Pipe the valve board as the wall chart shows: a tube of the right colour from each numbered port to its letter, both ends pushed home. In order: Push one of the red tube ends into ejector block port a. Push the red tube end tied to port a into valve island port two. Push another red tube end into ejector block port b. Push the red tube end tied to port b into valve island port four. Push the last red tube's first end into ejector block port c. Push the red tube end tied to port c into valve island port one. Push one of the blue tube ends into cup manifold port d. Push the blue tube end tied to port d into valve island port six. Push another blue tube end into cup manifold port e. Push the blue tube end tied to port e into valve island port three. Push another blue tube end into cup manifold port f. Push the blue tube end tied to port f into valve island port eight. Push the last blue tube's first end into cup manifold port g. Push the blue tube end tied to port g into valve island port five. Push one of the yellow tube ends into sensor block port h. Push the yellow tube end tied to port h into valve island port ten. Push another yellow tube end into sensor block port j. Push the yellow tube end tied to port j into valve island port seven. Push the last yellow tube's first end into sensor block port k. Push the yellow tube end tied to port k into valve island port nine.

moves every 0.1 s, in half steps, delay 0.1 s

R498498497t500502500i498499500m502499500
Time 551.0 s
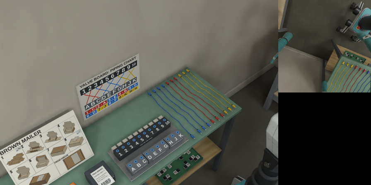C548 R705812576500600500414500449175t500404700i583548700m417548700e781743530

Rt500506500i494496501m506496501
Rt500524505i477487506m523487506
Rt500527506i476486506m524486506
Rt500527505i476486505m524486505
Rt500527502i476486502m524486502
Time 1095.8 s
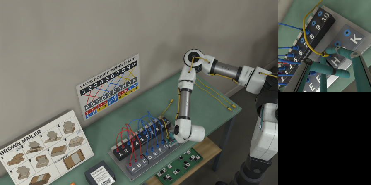C548 R532872502462580547558560445037t500554654i511502700m490501700e563768543

R503500498i492499498m508499498
Ri492497498m508498498
Rm508497497
Ri492497497
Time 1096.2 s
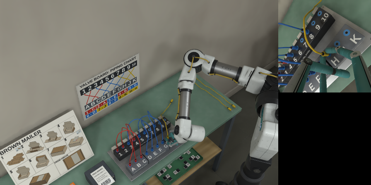C548 R532873502462580547558560445037t500554654i511501700m490500700e563768543

hold
hold
Ri490505499m508507501
Ri485507498m511509500
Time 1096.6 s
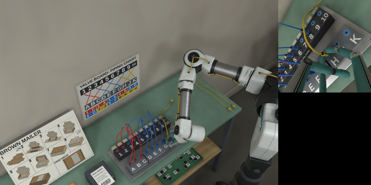C548 R532873502462580547558560445037t500554654i511500700m490499699e563768543

Ri482505497m514508500
Ri480504495m518505497
Ri479501494m522502494
Ri478500493
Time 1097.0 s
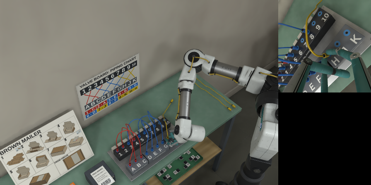C548 R532872502462580547558560445038t500554654i508506701m488506703e563768543

hold
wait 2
R503504501
R503506501
hold
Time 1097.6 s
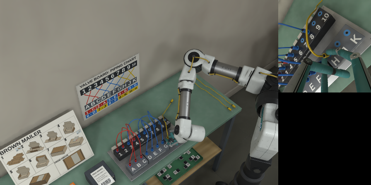C548 R532872502462580547558560445038t500554654i508505701m488506703e563768543

hold
R503504501
hold
hold
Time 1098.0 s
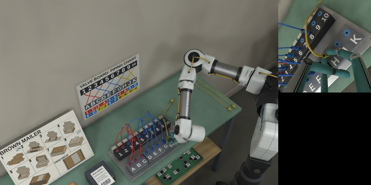C548 R532872502462580547558560445038t500554654i508505701m488506703e563768543

Ri509505500m493504500
Ri508504499m490506500
hold
Ri505502500m495503500
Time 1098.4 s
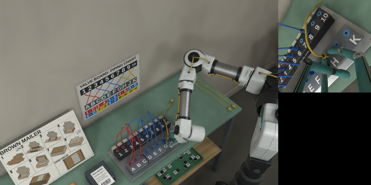C548 R532873502462580547558560445048t500554654i514509700m482510702e563769543

Ri501500500m501500499
Ri499499500m505498498
Ri498499500
Rm502499499
hold
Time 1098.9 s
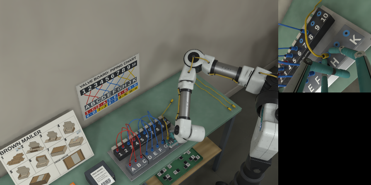C548 R532873502462580547558560445047t500554654i515509700m484509700e563769543

Rm499501500
hold
Ri500500499m499501499
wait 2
R499490498491500494500
R497482499481500489500e530478549
R495476503474500486500e541472562
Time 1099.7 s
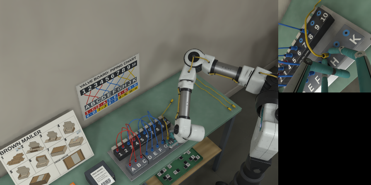C548 R532872502465583544559556442048t500554654i515509699m483510699e565767546

R495474503474500486500
R494478502477500487500
R494478502478500488500
hold
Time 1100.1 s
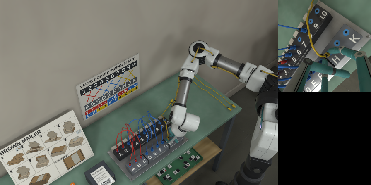C548 R532870502471590533563544436048t500554654i515509699m483510699e570764554

hold
R502496496497500499500
R499498496
hold
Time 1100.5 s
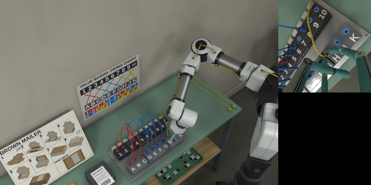C548 R531869502473592528564539434048t500554654i515509699m483510699e573763558

hold
hold
Ri493496500m510494500
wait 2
Ri497498500
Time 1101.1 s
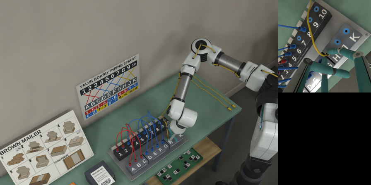C548 R531869502473592528564539434038t500554654i510506699m490506700e573763558

Ri496498500
Ri494497500m503499500
Ri493497499m504499499
Ri492498499m505499499
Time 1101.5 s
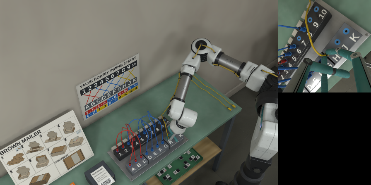C548 R531869502473592528564539434035t500554654i508504701m491504700e573763558

Ri492499497m507500498
Ri491500496m508501497
hold
hold
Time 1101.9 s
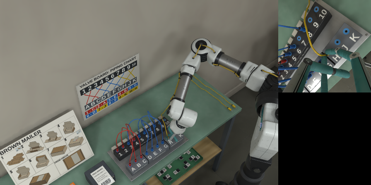C548 R531869502473592528564539434035t500554654i508504701m491504700e573763558

hold
R502500499
R503504501502502499500
R501506502
R501508502i499500500m502499500
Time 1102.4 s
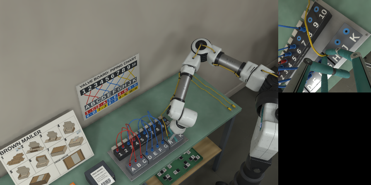C548 R531869502473592528564539434036t500554654i508504700m491505700e573763558

R501508502500500500500i499501500m504499500
R502508499i498503500m505499500
R502508499i497506500m506501500
R503510498i495508500m507503499
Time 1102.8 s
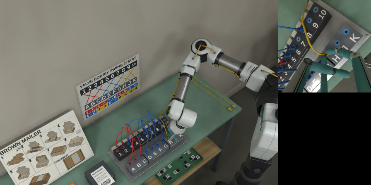C548 R531870502473592528564539433035t500554654i509502699m492502700e573764558

R503512498i493510500m507505499
R504514499
R503514498
R502514499
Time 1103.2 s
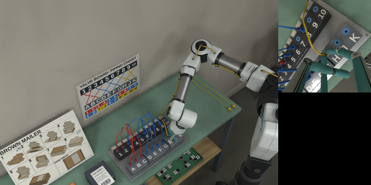C548 R532870502473592529563539433035t500554654i509504699m492504700e573765558

hold
hold
R502504499i497498500m501500500
R500498500i495496500
R500496500i494496499m502501499
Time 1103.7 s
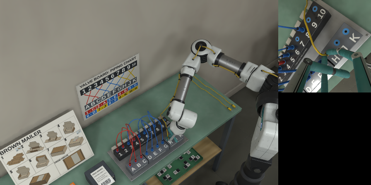C548 R532871502473592529564539433036t500554654i509505700m492504700e573765558

Ri493497499m503502499
Ri492497498m504502499
Ri491497497m506502499
hold
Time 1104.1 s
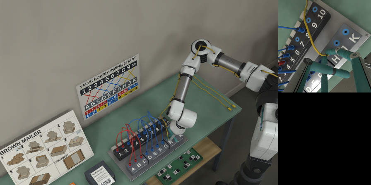C548 R532870502473592528564539433036t500554654i508503700m491505700e573765558

hold
Ri513507500m487507500
Ri511507499m489506499
Ri512507499m489505498
Ri504503500m497501500
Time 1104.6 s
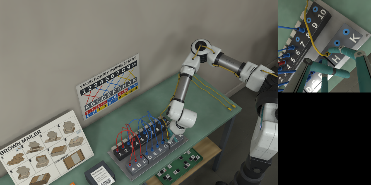C548 R531870502473592528564539433050t500554654i518509700m481511699e573765558

Ri499500501m501499501
Ri497499500m502499501
Rm503499500
hold
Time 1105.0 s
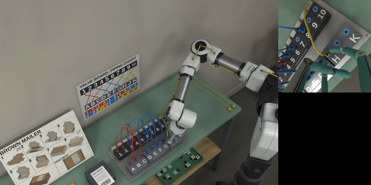C548 R532870502473592528564539433050t500554654i517509699m482511699e573765558

hold
R513482487
R524462475
R536432464500498500500
R542410465500496500500e504446495
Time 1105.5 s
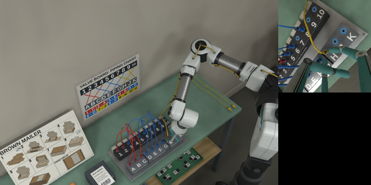C548 R534867500473592528564539433049t500554654i517509699m483510699e573764558

R536388496499482498500
R524380537497468495500
R508396588491452487500
R495426623486442476500
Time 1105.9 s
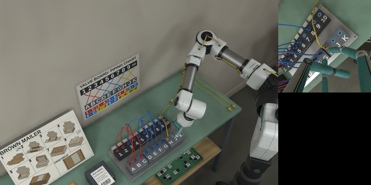C548 R539849501471593524572537441049t500554654i517509699m483510699e578753562

R487460636481436464500
R484484631480436456500
R484500616482436447500
R484508606487438444500
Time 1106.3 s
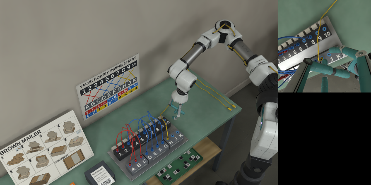C548 R538843525490599504595511472049t500554654i517509699m483510699e606754583

R486516598492440441500
R490520593496442440500e439520469
R493526591502444438500e419516453
R496530589507444438500
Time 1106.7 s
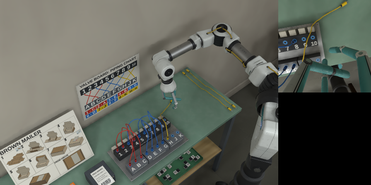C548 R538846539520598501598480502049t500554654i517509699m483510699e601757581

R498538588512444439500
R501546588518444440500
R504556589523444441500
R508566588527444443500
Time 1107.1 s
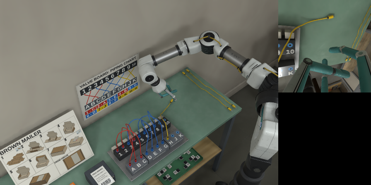C548 R540853558554582522575442531049t500554654i517509699m483510699e581763567

R510578584531446448500
R511586579531450456500
R511592567529458464500
R511594553524466475500
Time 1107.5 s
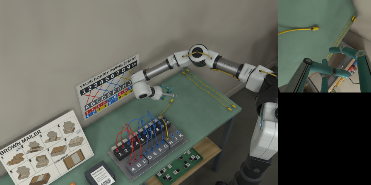C548 R542864572563561547549421537049t500554654i517509699m483510699e572771557

R510588537518476483500
R508576523512484489500
R506562516510490493500
R503548508507494496500
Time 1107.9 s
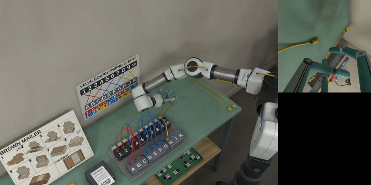C548 R543878580563549561535413535049t500554654i517509699m483510699e567785548

R502528503
hold
hold
hold
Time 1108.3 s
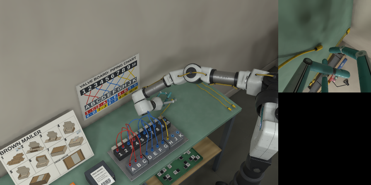C548 R543883581562546563532411533049t500554654i517509699m483510699e566791544

hold
R499504496
R496512493
R494522492500498500500
R494526492499498503500
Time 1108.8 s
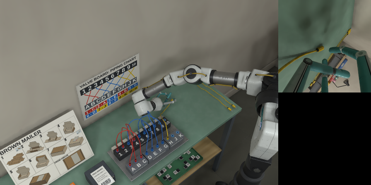C548 R542884581562547563533412533049t500554654i517509699m483510699e566792543

R499526496
R504522499
R507518503
R507512503
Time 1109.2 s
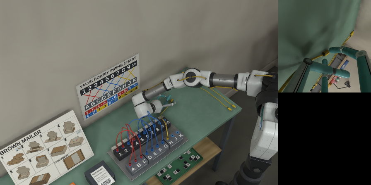C548 R542889581561547563533412534049t500554654i517509699m483510699e566796540

R506506501
hold
Rt500499500
Rt500498500
Rt500497500
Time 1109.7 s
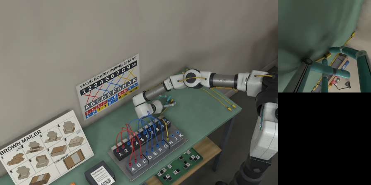C548 R542890581561548563533412534050t500554654i517509699m483510699e566797540

Rt500497501
R503500498t500497503i495498501m504497501
Rt500497504
Rt500498505i495497501m505497501
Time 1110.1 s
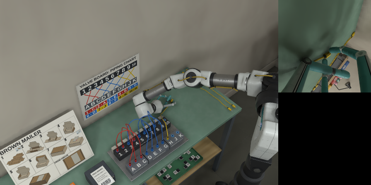C548 R543890581561548563534412534048t500553653i516509700m483510700e566797541

Rt500499504i494496500m506496500
Rt500501502i495497499m506497499
Rt500502498i493496498m507496498
Rt500503495i490494497m509494497
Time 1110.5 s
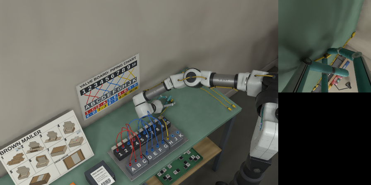C548 R543890581561548563534412534040t500553657i512507701m488507701e566797541

Rt500501496i490494496m509494496
Rt500500499i491494496m509494496
Rt500499501i491494496m510494496
hold
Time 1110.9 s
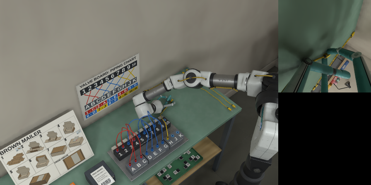C548 R543890581561547563533412534040t500554653i511506700m489506700e566797540

hold
R500482500497502502500e507490517
R498460501493502507500e512464543
R497432507486504512500i491496497m509496497
R497410507484502515500i491500498m508500498
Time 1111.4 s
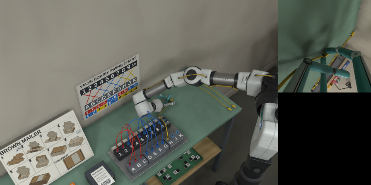C548 R542886582560551561536414536038t500554654i511502700m490502699e568792546

R501392502482494517500m508500498
R503380493484484515500m508499498
R503378486488470511500
R501382483492458506500
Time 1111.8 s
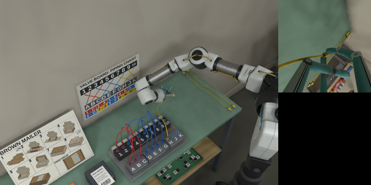C548 R541868582550563560540422548038t500554654i511504700m490502700e576772561

R497396481496448501500
R497408481497444499500
R498422479499444498500
R497428478500444500500
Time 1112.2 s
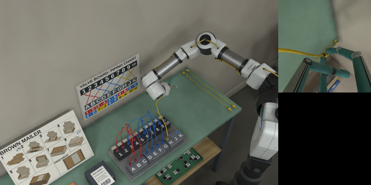C548 R539852580528564571524424560038t500554654i511504700m490502700e583756567

R493424471502446499500
R488418464502450499500
R483410449499462498500
R477410436497474499500
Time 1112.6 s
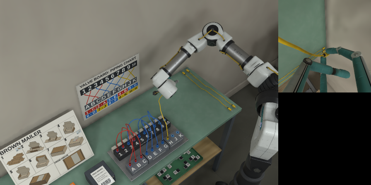C548 R536839575506564576505423564038t500554654i511504700m490502700e588745569

R471418421487484499500
R471436416477486498500e508462490
R475466426461488499500
R481494443451490499500
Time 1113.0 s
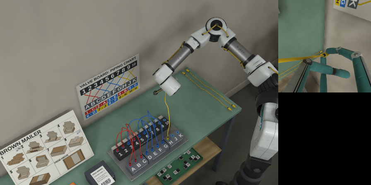C548 R531828561499573569498431573038t500554654i511504700m490502700e589738567

R490518459444494499500
R493528468441496498500
R496534472440498497500
R496538472440498497500
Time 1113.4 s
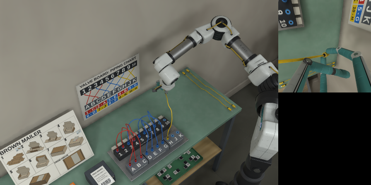C548 R529833554498589545495455589038t500554654i511504700m490502700e596741573

R500540474440500497500
R500542478440500499500
R502546484440502499500
R501552490441502498500
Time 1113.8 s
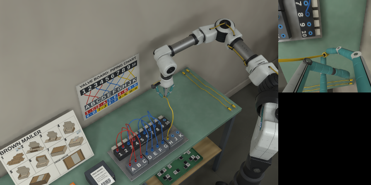C548 R529842547500600507494493600038t500554654i511504700m490502700e606753583

R501558494440502497500
R499562498442502495500e533574521
R499566503444502492500e519570511
R498566501449504488500e496572501
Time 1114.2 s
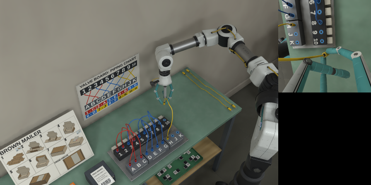C548 R529852545504596473496527596038t500554654i511504700m490502700e611765587

R499566491460504486500e483568492
R500568478470502487500e477562487
R501558468
R505550463
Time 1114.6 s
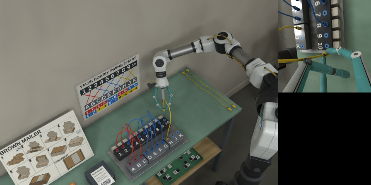C548 R529862543510589455500545589038t500554654i511504700m490502700e608774586

R504536466
R503526472
R502514482
hold
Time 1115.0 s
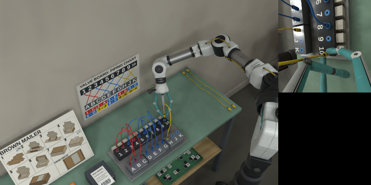C548 R529868537511588454500547588038t500554654i511504700m490502700e606778584

R502500496
hold
hold
R503500498501500504500
R505500497499500510500
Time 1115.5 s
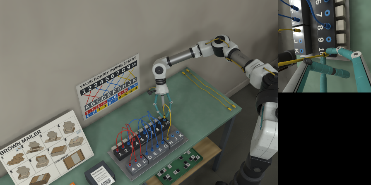C548 R529869537510588454500546589038t500554654i511504700m490502700e606778584

R507502496499500513500
R507502496499500513500
R506506494
R502508496
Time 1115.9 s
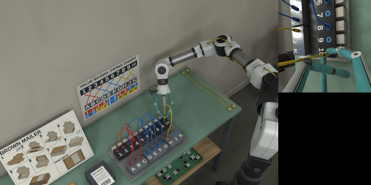C548 R529870537505588453497547588038t500554654i511504700m490502700e610779586

R502508496
R501506497
R501506497
R501506497
